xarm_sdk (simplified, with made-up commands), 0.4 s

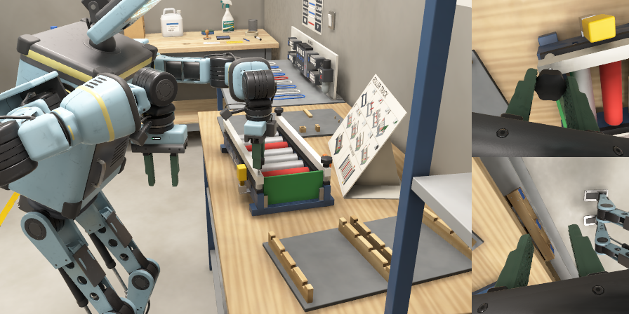R 368 -328 222, 0 0 -100, -99 -13 0, 41. L 531 -65 161, 0 0 -100, 5 100 0, 31. Base. Camera 735 -1192 682, -21 89 -41, 98 22 -2
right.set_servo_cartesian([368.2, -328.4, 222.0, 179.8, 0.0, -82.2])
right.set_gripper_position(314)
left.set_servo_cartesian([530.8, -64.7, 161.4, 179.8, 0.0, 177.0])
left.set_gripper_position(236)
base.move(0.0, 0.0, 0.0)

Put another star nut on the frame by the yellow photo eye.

right.set_servo_cartesian([368.4, -328.3, 221.9, 179.8, 0.0, -82.2])
left.set_servo_cartesian([531.3, -64.7, 146.4, 179.9, 0.0, 177.0])
left.set_gripper_position(159)
base.move(0.1, 0.1, 0.0)
